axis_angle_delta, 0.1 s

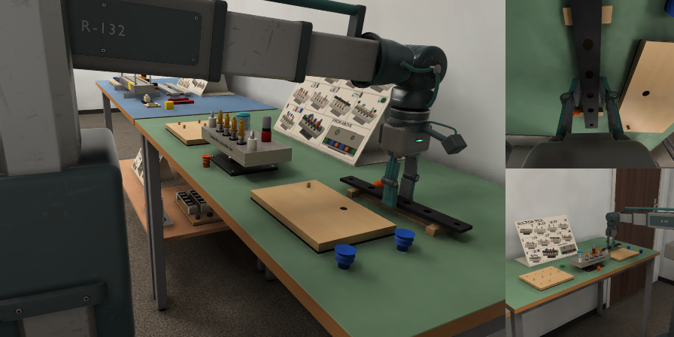R 62 -662 830, 0 0 -100, -19 98 0, 31. Base. Camera -490 -168 1109, 89 -34 -32, -35 -94 2

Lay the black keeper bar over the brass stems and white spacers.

position: 1.3 0.7 3.8; rotation: 0.06 0.00 -1.00 0.5; gripper: 2.2
